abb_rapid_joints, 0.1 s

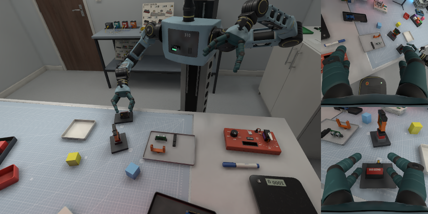R joints 19 41 -31 112 -132 42 -95, 555 -104 71, 66 57 -49, 67 -74 3, 52, tips 19 -34 131, 19 35 131, -19 36 131, -19 -36 131. L joints 87 116 -42 144 -67 68 -45, 358 302 346, 72 -21 -66, 2 -95 32, 112, tips 19 66 131, 19 -66 131, -19 -66 131, -19 66 131. Torso joints 589. Base. Camera 978 471 616, -62 -48 -63, -57 82 -6
T_ROB_R: MoveAbsJ [18.7,40.7,-31.4,112.4,-132.3,42.5,-94.7], vmax, fine, tool0;
T_ROB_R: g_MoveTo 52.4;
T_ROB_R: Set_thumb [18.6,-34.0,131.1];
T_ROB_R: Set_index [18.6,34.6,131.0];
T_ROB_R: Set_middle [-18.6,36.2,131.3];
T_ROB_R: Set_ring [-18.6,-36.0,131.0];
T_ROB_L: MoveAbsJ [87.2,116.4,-42.2,143.7,-66.8,67.7,-44.5], vmax, fine, tool0;
T_ROB_L: g_MoveTo 111.7;
T_ROB_L: Set_thumb [18.6,66.1,131.0];
T_ROB_L: Set_index [18.6,-66.2,131.0];
T_ROB_L: Set_middle [-18.6,-66.2,131.0];
T_ROB_L: Set_ring [-18.6,66.2,131.0];
Set_torso [588.7];
Set_base [0.0,0.0,0.0];

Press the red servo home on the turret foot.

T_ROB_R: g_MoveTo 51.8;
T_ROB_R: Set_thumb [18.6,-33.8,131.1];
T_ROB_R: Set_index [18.6,34.2,130.9];
T_ROB_R: Set_middle [-18.6,34.4,131.1];
T_ROB_R: Set_ring [-18.6,-34.6,131.2];
